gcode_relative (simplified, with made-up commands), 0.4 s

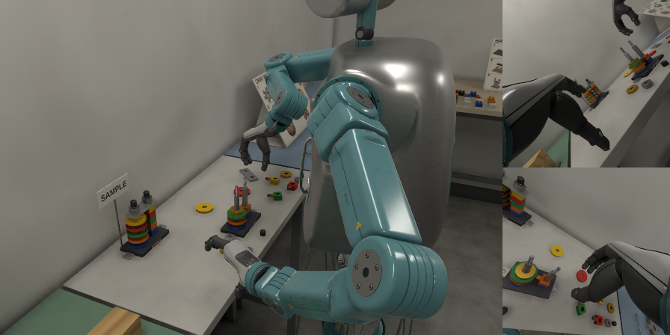R 329 -118 166, 0 1 -100, 93 -38 0, 46, tips 15 16 125, 21 77 125, 4 78 125. L 274 250 82, 55 -33 -77, -66 40 -64, 96, tips 15 12 123, 21 -106 124, 4 -106 125. Base. Camera -36 970 710, 30 -85 -44, -94 -33 0

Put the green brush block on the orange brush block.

T1 G91 G1 X-11.5 Y-36.8 Z-18.2 A0.0 B0.0 C-15.3 S39.5
T1 M100 (thumb) 0.1 2.3 -0.5
T1 M100 (index) 0.0 -3.3 0.0
T1 M100 (middle) -0.3 -1.3 0.0
